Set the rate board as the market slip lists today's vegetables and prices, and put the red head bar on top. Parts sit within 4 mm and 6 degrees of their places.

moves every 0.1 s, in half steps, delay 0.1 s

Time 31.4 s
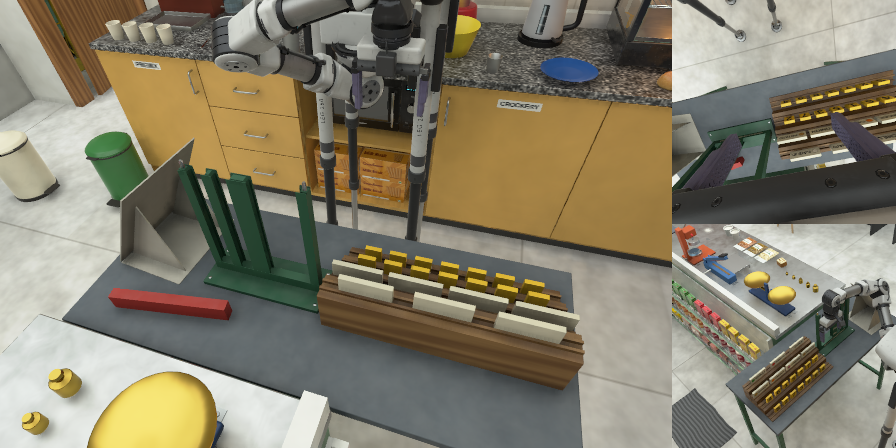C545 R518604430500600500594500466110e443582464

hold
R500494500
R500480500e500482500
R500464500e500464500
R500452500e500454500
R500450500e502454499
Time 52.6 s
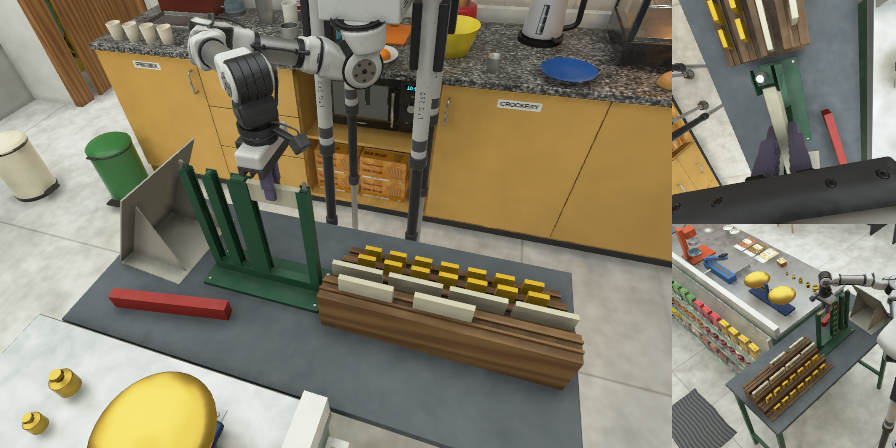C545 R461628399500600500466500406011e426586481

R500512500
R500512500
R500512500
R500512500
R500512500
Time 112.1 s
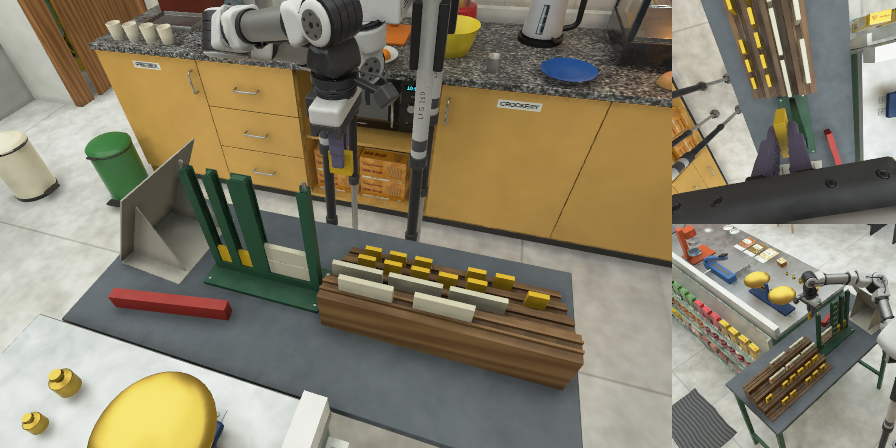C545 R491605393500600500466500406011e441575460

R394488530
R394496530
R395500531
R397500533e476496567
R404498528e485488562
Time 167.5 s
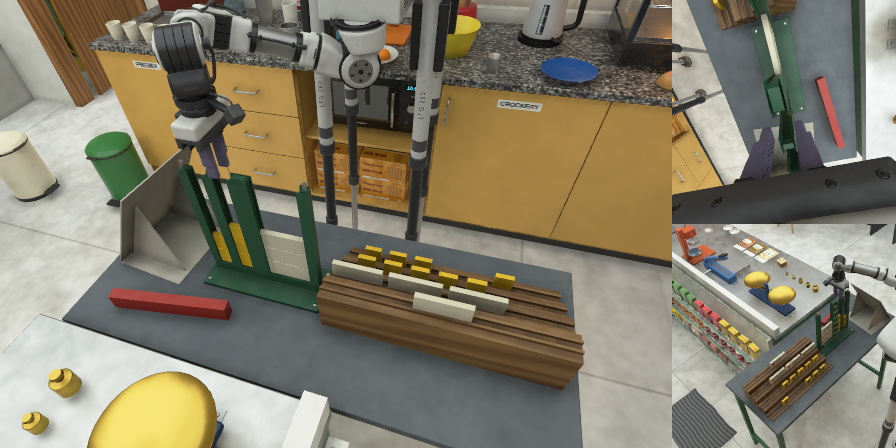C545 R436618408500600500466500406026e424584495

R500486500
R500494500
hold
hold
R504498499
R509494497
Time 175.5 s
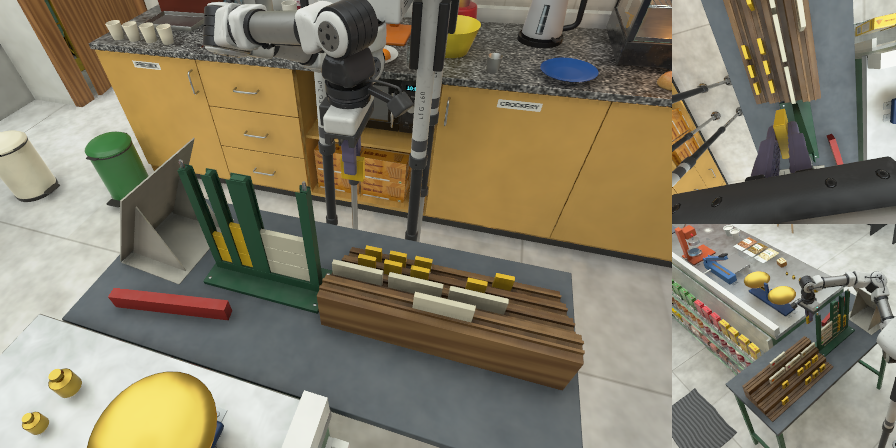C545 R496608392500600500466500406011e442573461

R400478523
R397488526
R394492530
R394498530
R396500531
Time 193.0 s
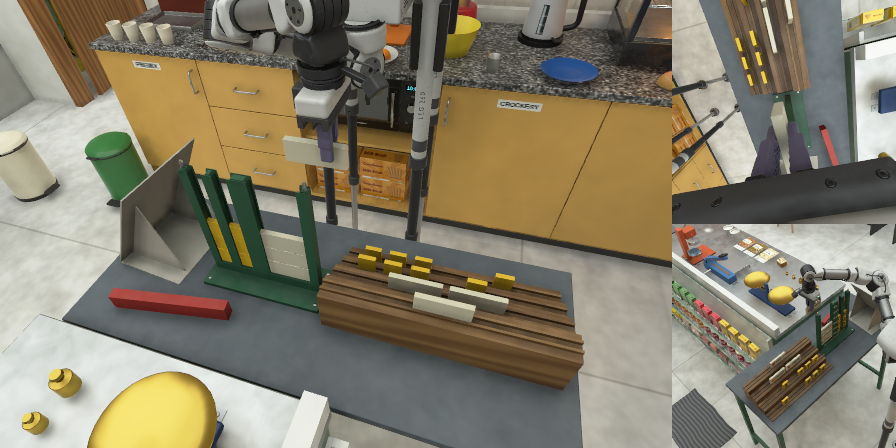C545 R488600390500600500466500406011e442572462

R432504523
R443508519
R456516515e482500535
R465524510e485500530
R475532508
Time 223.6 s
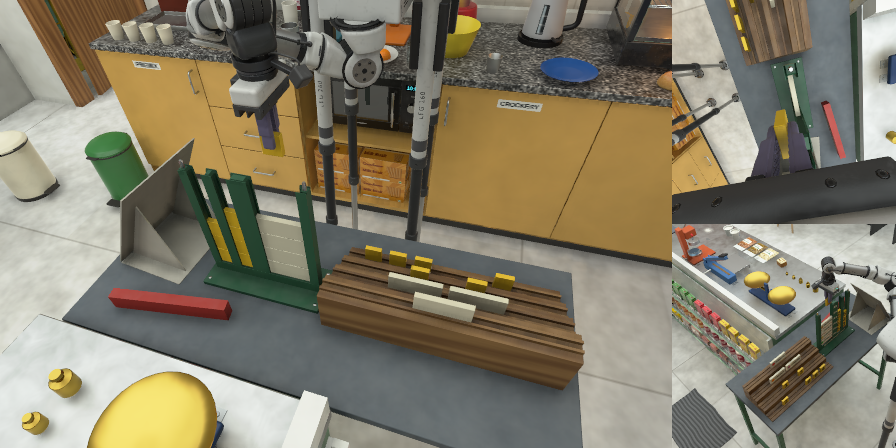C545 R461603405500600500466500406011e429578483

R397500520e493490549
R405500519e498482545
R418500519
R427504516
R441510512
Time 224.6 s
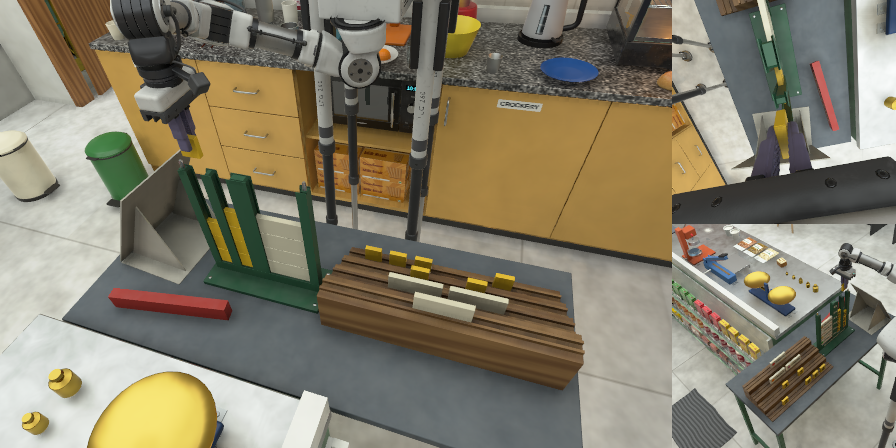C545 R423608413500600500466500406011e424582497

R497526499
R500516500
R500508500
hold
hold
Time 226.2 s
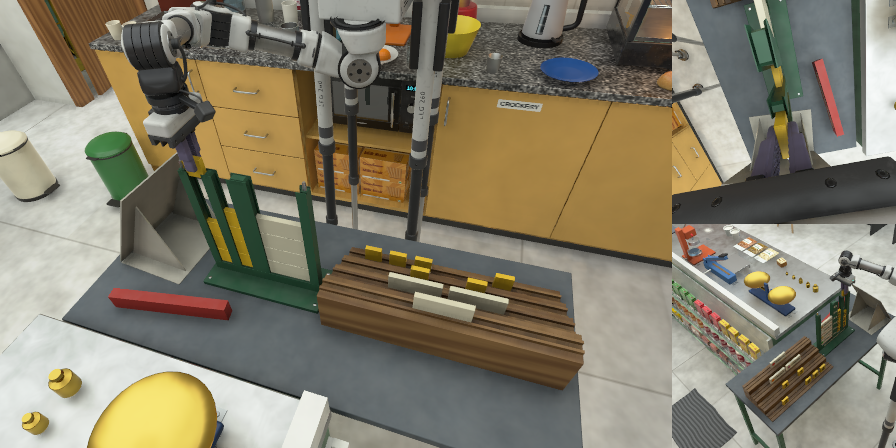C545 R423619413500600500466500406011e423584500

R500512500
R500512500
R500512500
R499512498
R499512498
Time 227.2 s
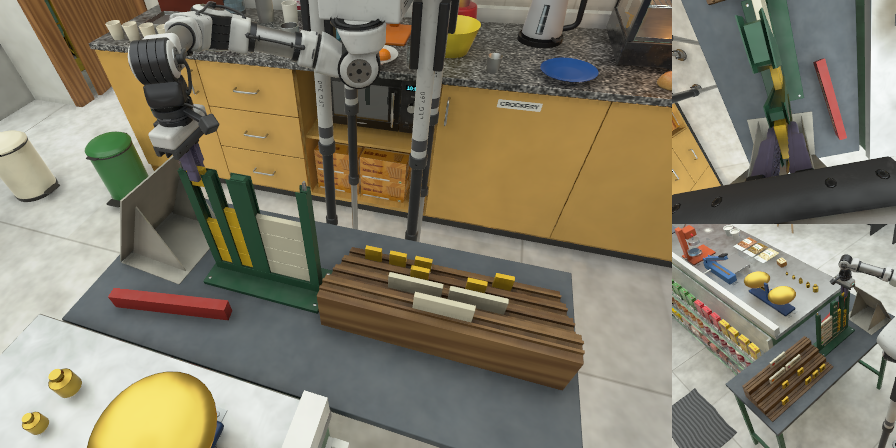C545 R423625413500600500466500406011e422586501

R500512500
R500510500
R502510499
R502512499
R502512499
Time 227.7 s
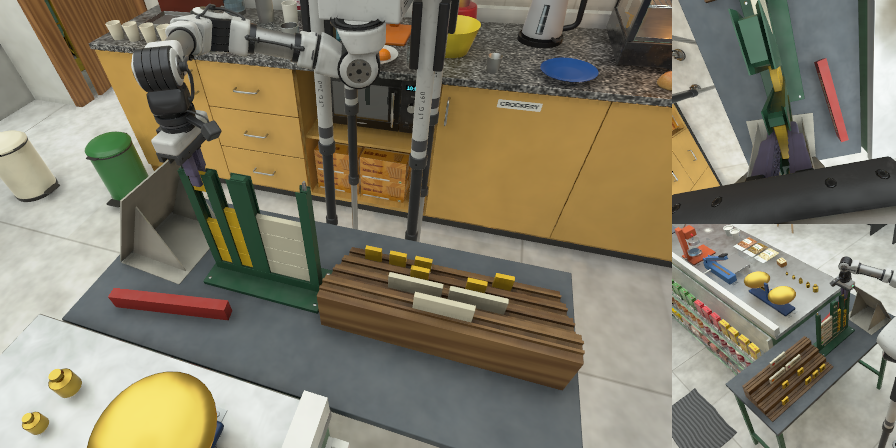C545 R423629413500600500466500406011e422587501

R500512500
R500512500
R500512500
R500512500
R500512500
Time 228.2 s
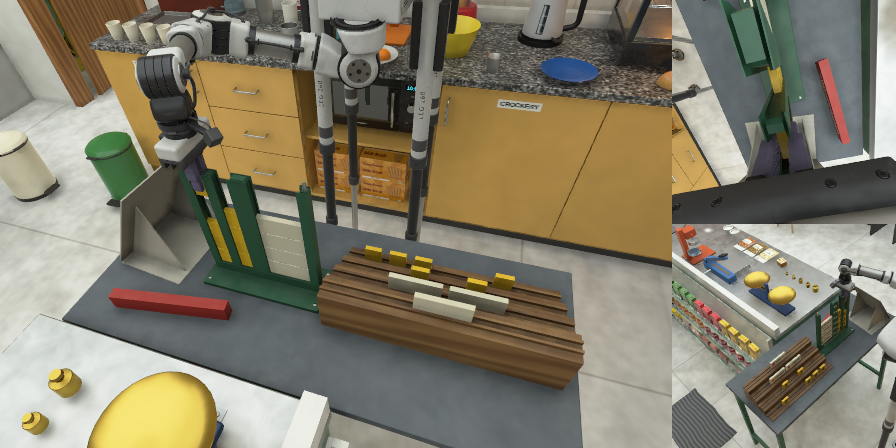C545 R423632413500600500466500406011e421589502

R500512500
R500510500
R500506500
hold
hold
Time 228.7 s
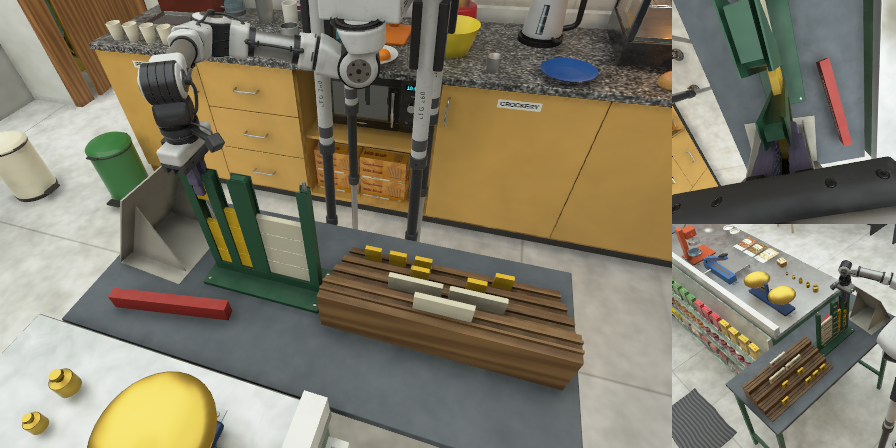C545 R423634413500600500466500406011e421590502

R500500500500500500515
hold
hold
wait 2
R500494500
R500488500
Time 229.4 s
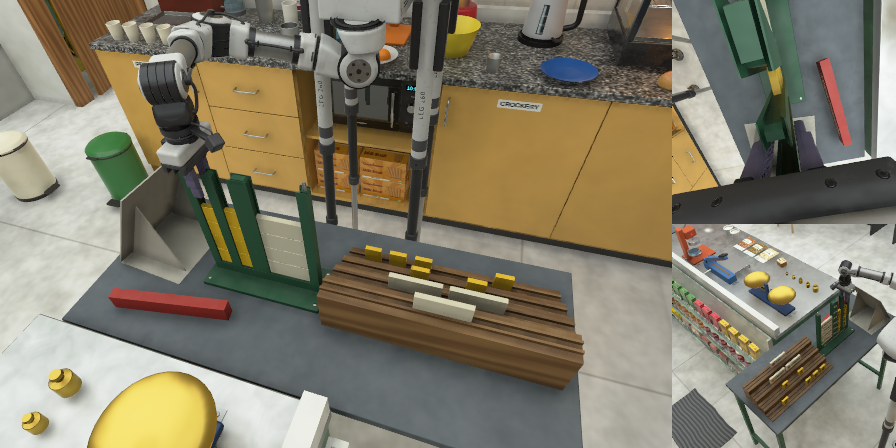C545 R423634413500600500466500406026e421590502

R501476502
R501464502
R500450500
R499440498
R501444497
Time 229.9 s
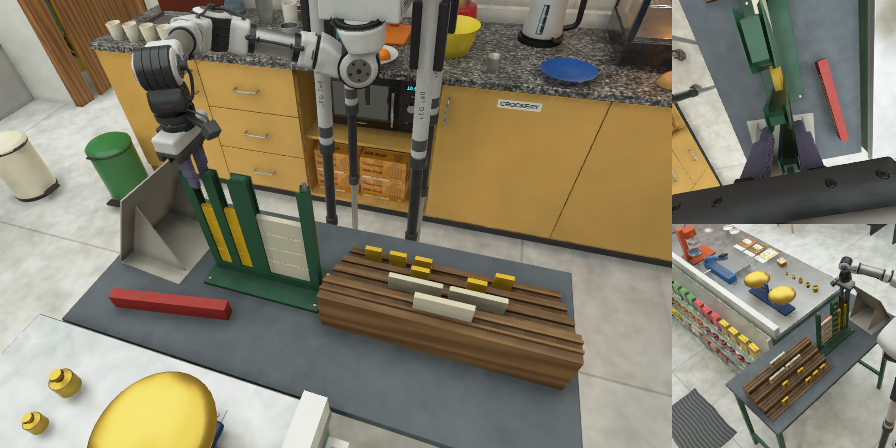C545 R423626413500600500466500406026e422586502

R501452497
R500466500
R498480501
R497490499
hold
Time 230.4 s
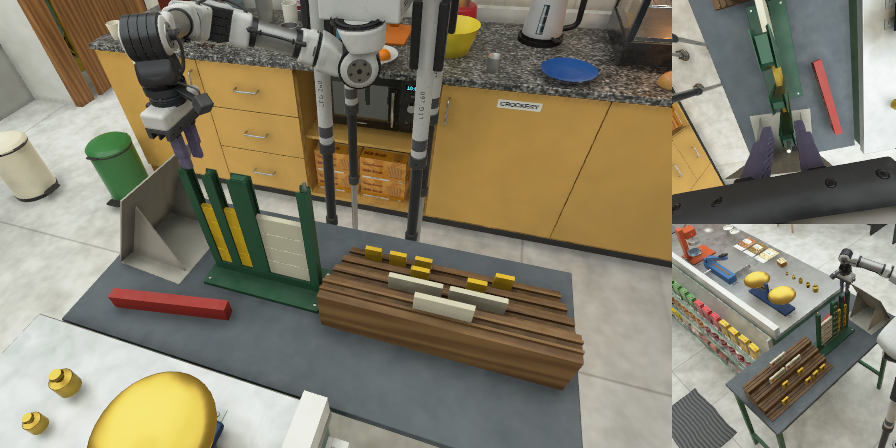C545 R423615413500600500466500406026e424581500

hold
hold
R504498499
R509494497
R521490493
R530488490
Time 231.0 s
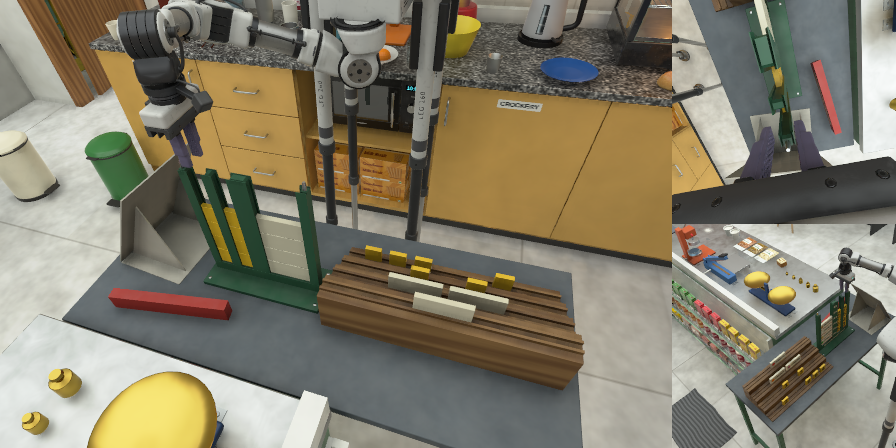C545 R423614412500600500466500406026e424581499

R544486485
R555486481
R566492476
R576496468
R586500462
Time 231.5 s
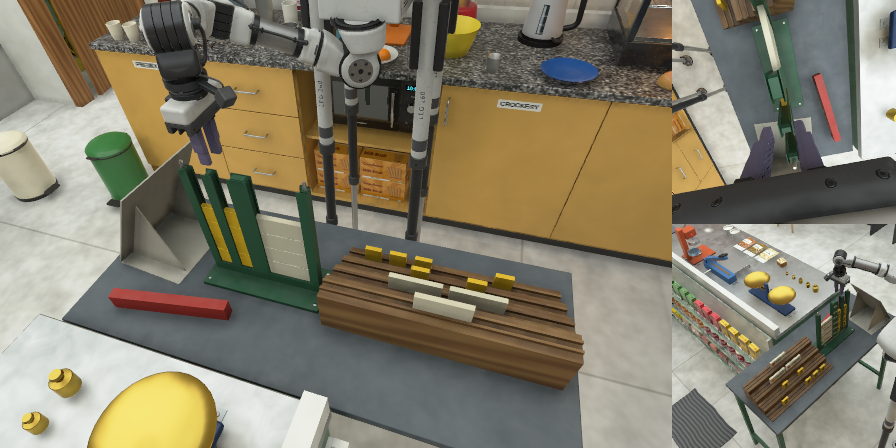C545 R436611408500600500466500406026e426578494

R594500460
R600500458
R602500459
R602502459
R600500458
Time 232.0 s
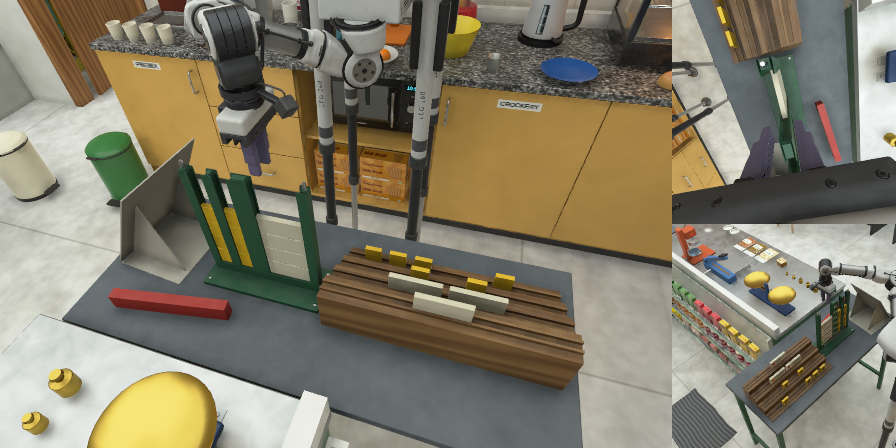C545 R461611397500600500466500406026e431574480

R601498455e534500427
R601500455e536514420
R600506458
R596512459
R591520457
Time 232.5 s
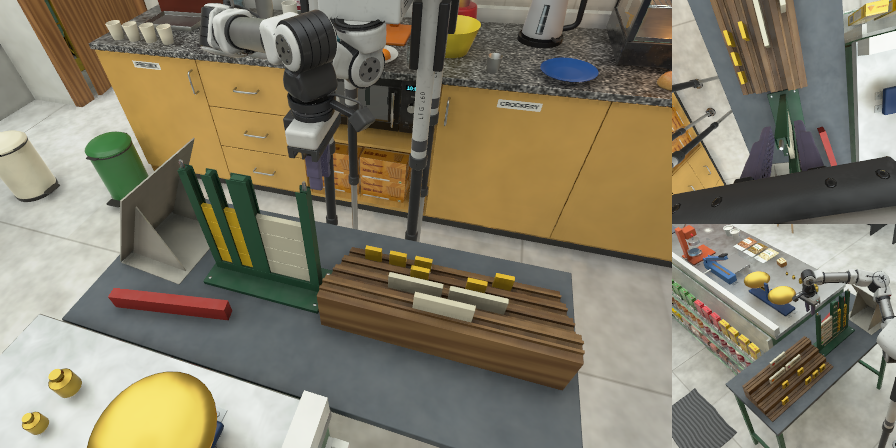C545 R488612386500600501466500406026e441574460

R588530455
R583542453
R581550453
R578556455
R576560455
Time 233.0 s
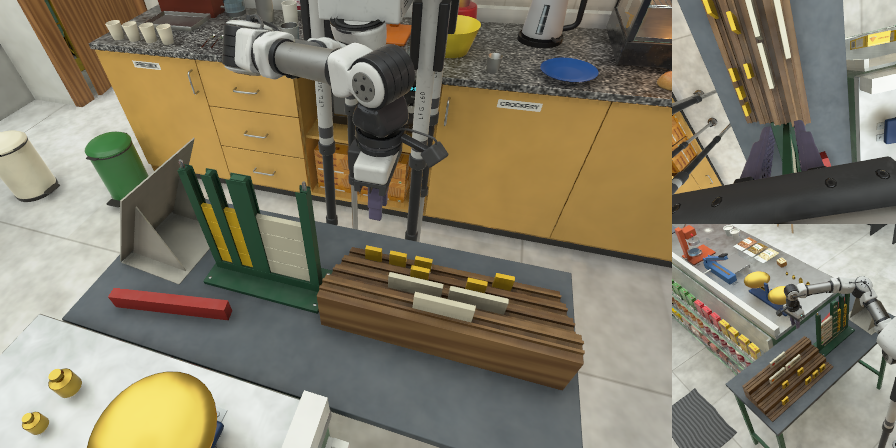C545 R511621374500600501466500406026e455577443

R571562455
R569562455
R561562461
R552560466
R539562472
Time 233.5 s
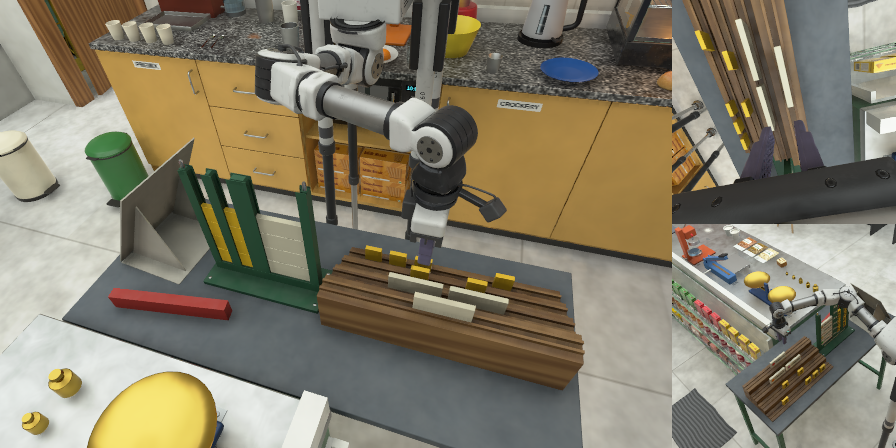C545 R530637363500600501466501406026e470585430

R531564479
R520566485
R514562491
R508554497
R504544499
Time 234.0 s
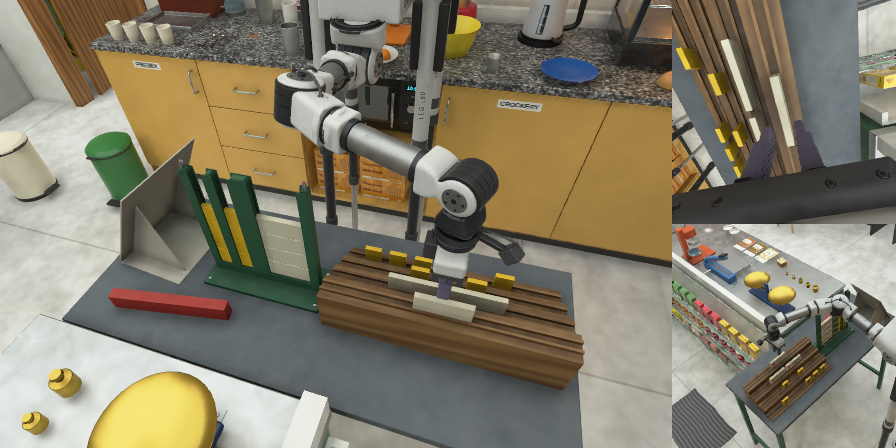C545 R537654358500600500466500406026e476594424

R500536500
R499532498
R498530501
R498530501
R500524500
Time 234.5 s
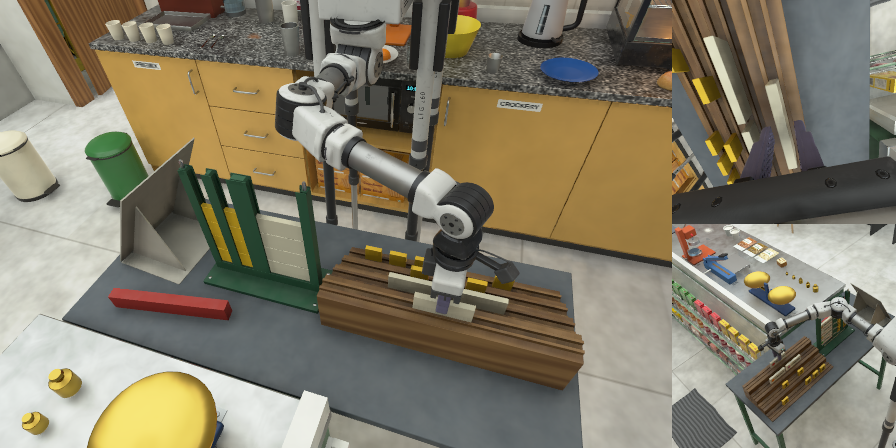C545 R538664357500600500466500406026e476599423

R499516498
R500508500
hold
hold
R500500500500500500474
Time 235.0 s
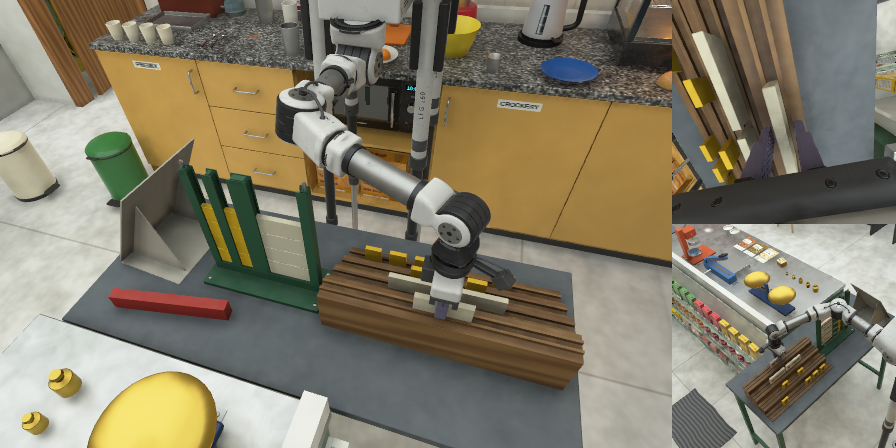C545 R537668357500600500466500406026e476601423

hold
hold
hold
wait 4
R500494500
R500488500
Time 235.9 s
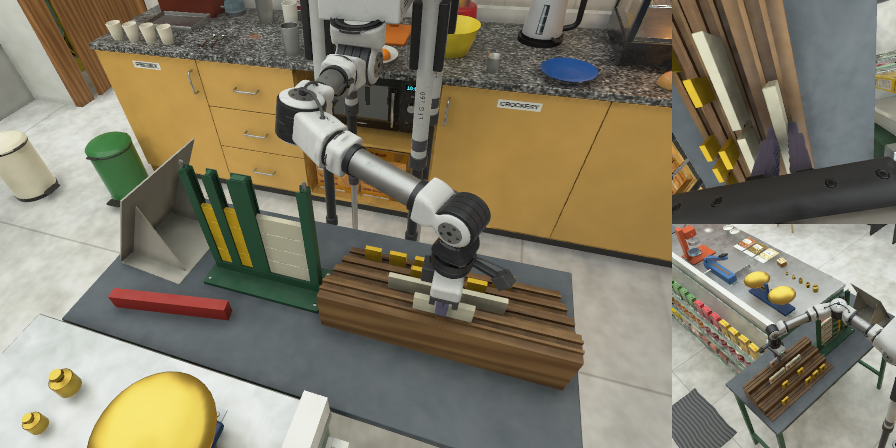C545 R537668357500600500466500406011e476601423

R500480500
R498472501
R498458501
R500446500
R501434502
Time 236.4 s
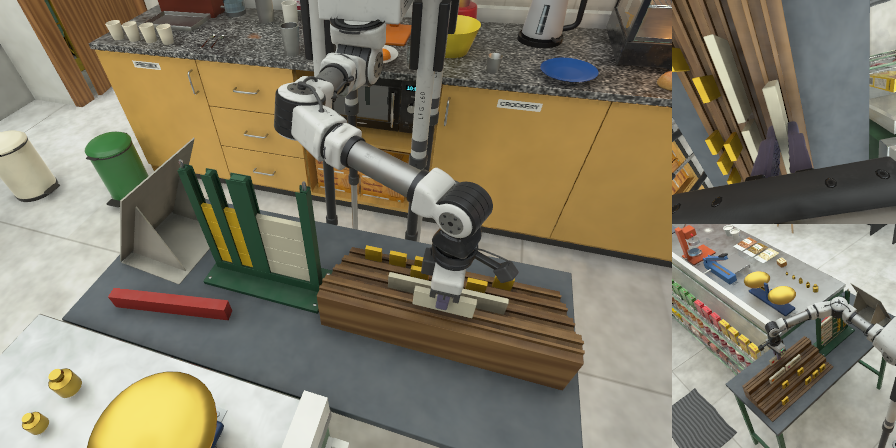C545 R537661357500600500466500406011e476598424

R497426503
R486424509
R479424513
R468428517
R457432523
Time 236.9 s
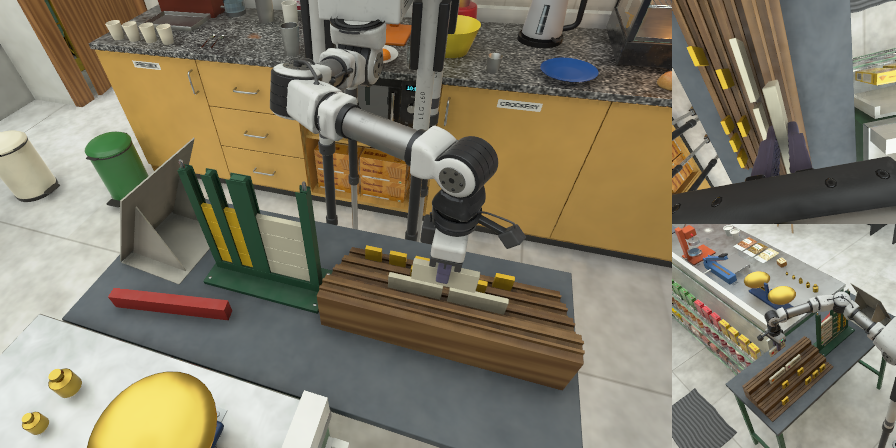C545 R535642359500600500466500406011e475589427

R446436529
R439438533
R433438539
R428438543
R426436544
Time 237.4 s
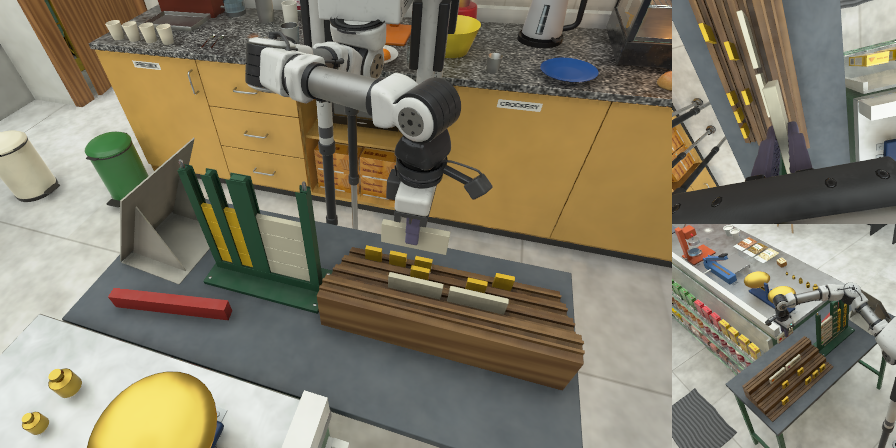C545 R520625367500600500466500406011e463580436

R424434545
R422436545
R417440547
R412446547
R410454547
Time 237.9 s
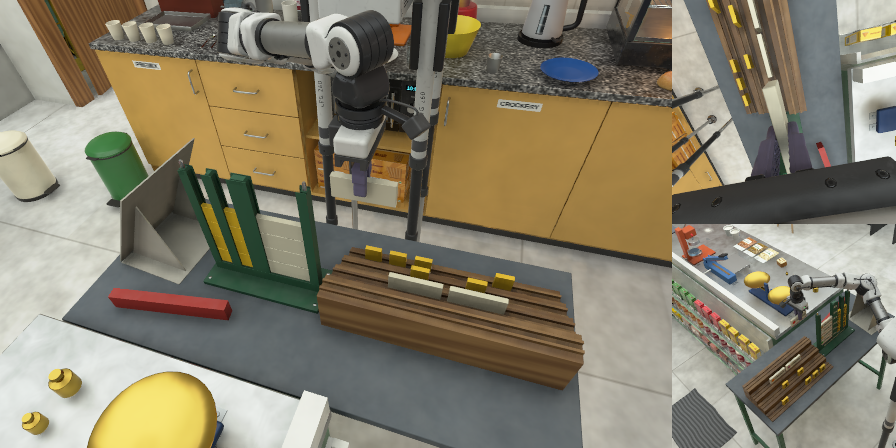C545 R500608379500600500466500406011e450572451

R411468549
R411480549
R417492543
R426498536
R436504528
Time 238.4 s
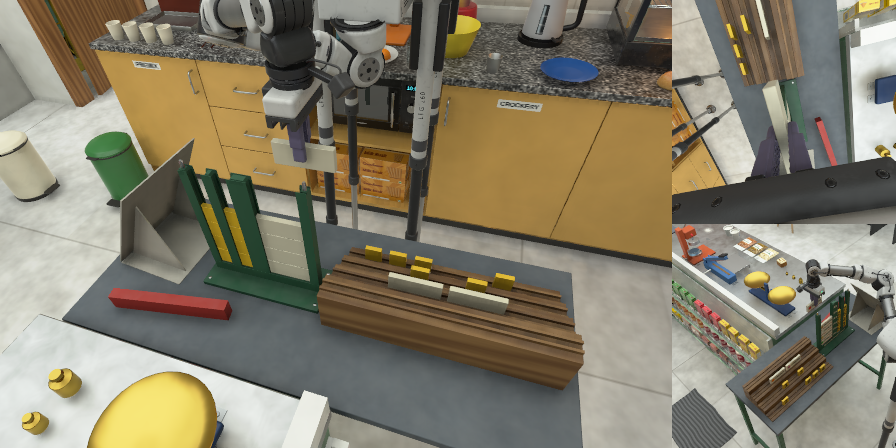C545 R477600392500600500466500406011e438571468

R447508524
R458516520
R470524517
R479532513
R486540509
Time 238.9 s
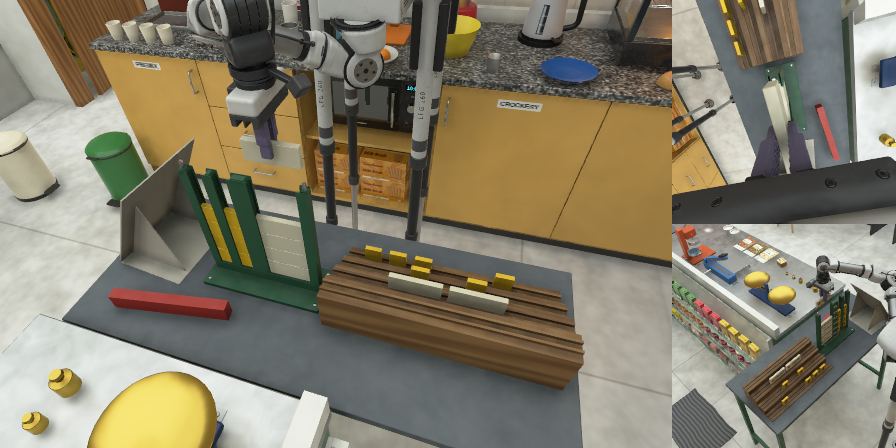C545 R463604398500600500466500406011e432575477

R491542503
R496538499
R499526498
R500514500
R500506500
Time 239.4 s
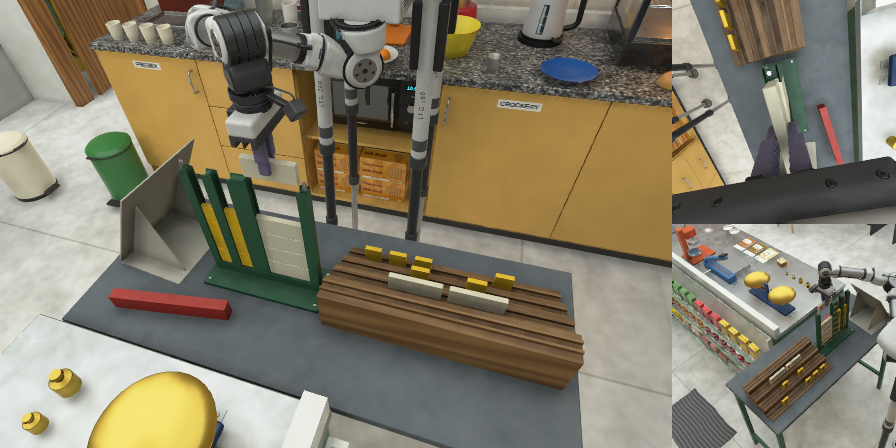C545 R461613399500600500466500406011e429580479

hold
hold
hold
R498502501
R497508503
R497512503
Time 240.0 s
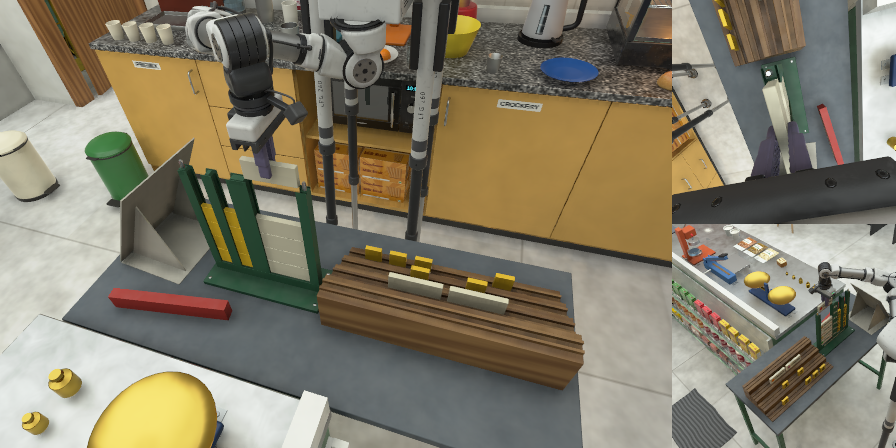C545 R461615399500600500466500406011e429580479

R498512501
R499510498
R502512499
R502512499
R500512500
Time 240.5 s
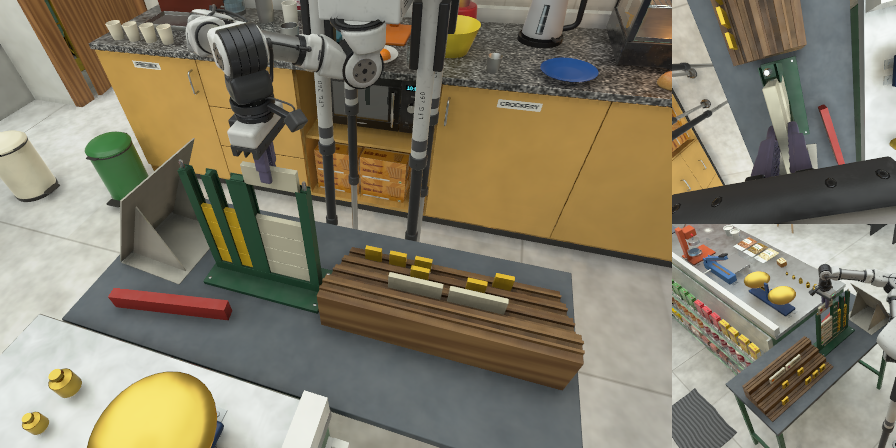C545 R461618399500600500466500406011e428582480

R498510501
R498510501
R500512500
R500512500
R500512500
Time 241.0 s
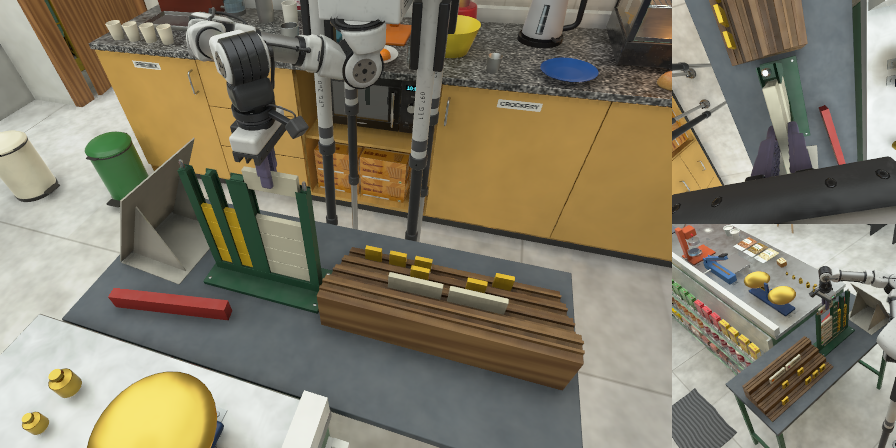C545 R461621399500600500466500406011e427583480

R500510500
R500512500
R500512500
R499512498
R499510498
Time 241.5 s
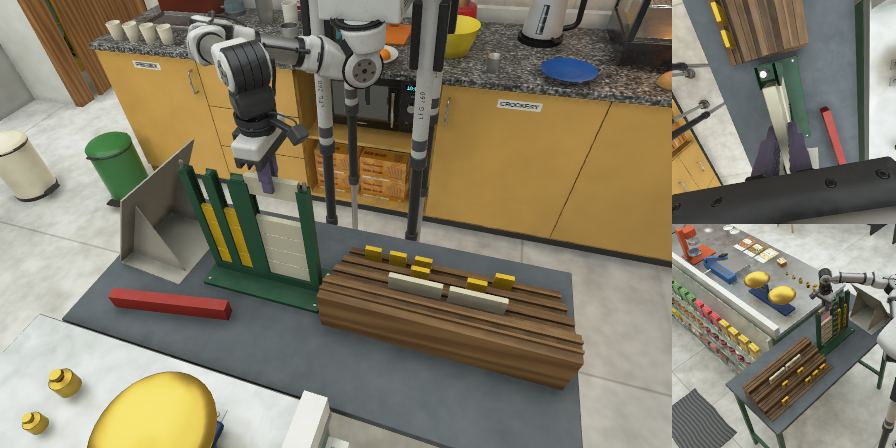C545 R461624399500600500466500406011e427585480

R499510498
R499512498
R499512498
R501512497
R501514497
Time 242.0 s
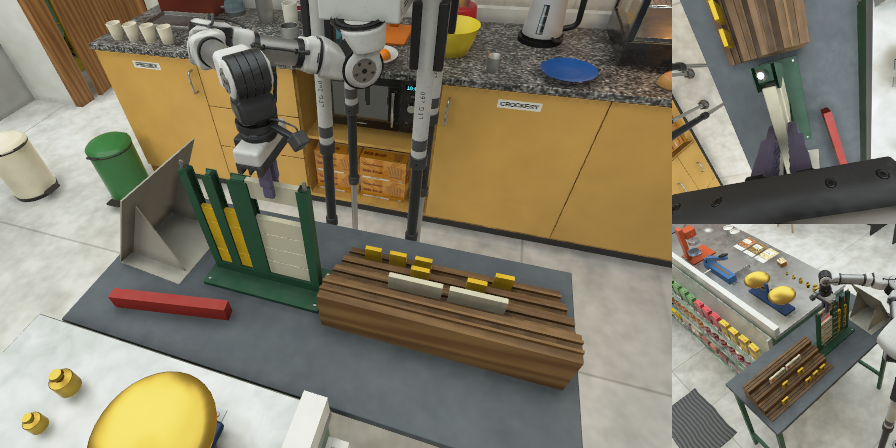C545 R461627399500600500466500406011e426586480

R501514497
R499514498
R499512498
R499512498
R499512498
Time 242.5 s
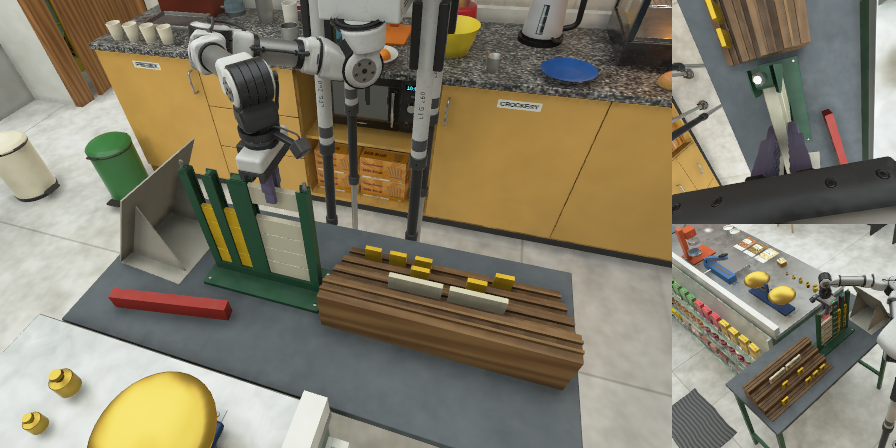C545 R461630399500600500466500406011e426587480

R499514498
R499514498
R499512498
R499512498
R497514499
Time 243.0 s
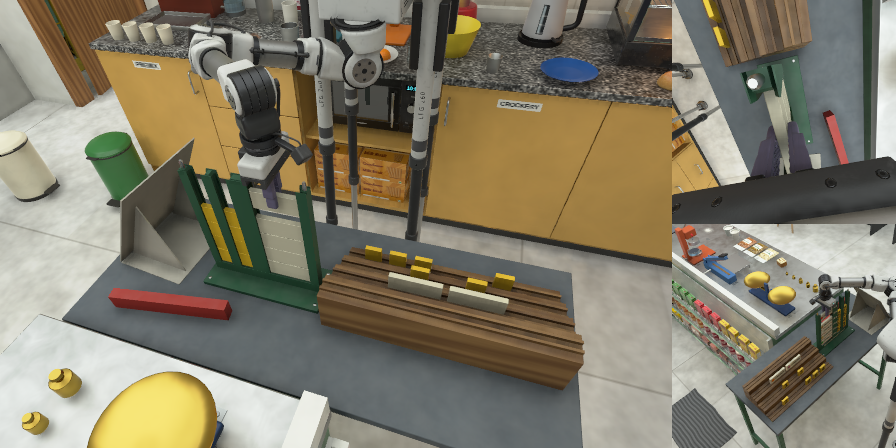C545 R461633399500600500466500406011e425589480

R498514501
R500512500
R500512500
R500512500
R498508501
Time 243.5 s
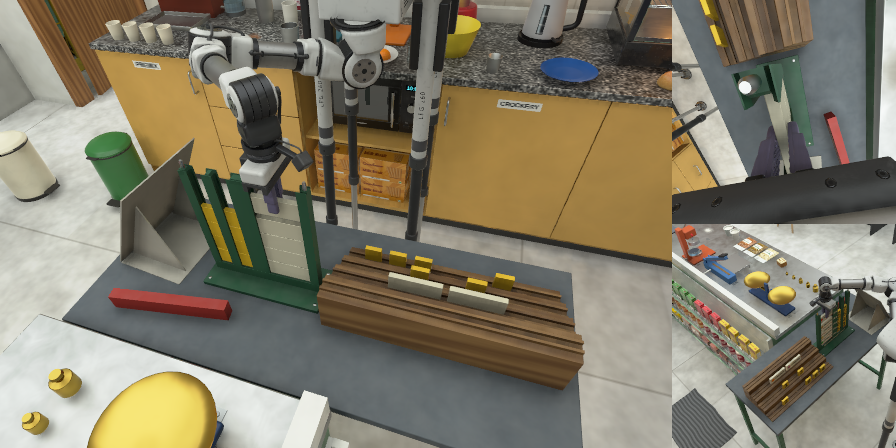C545 R461637399500600500466500406011e424591481

R500504500
hold
hold
hold
R500500500500500500515
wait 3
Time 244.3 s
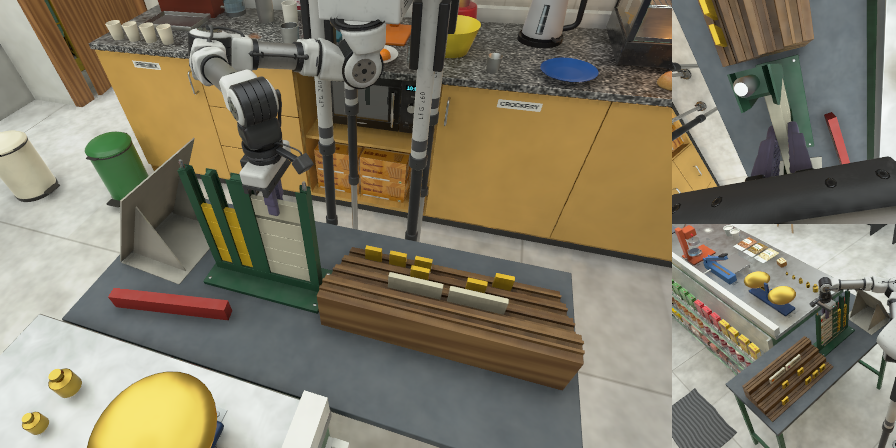C545 R461638399500600500466500406012e424591481

hold
hold
R500498500
R500492500
R500484500
R500474500
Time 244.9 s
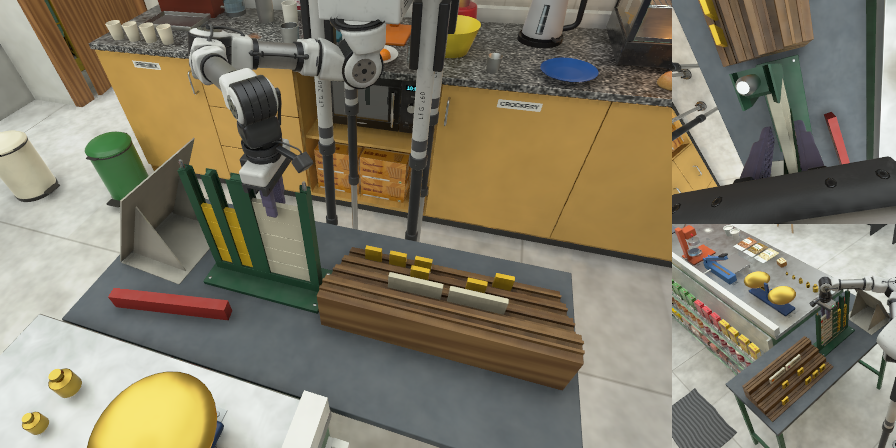C545 R461637399500600500466500406026e424591481

R500462500
R500450500
R500444500
R500442500
R500448500
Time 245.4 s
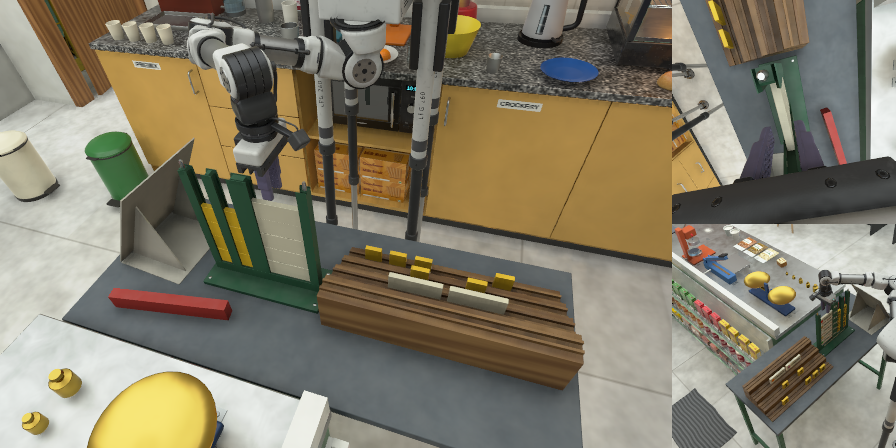C545 R461625399500600500466500406026e426586481

R500456500
R500468500
R500478500
R500488500
hold
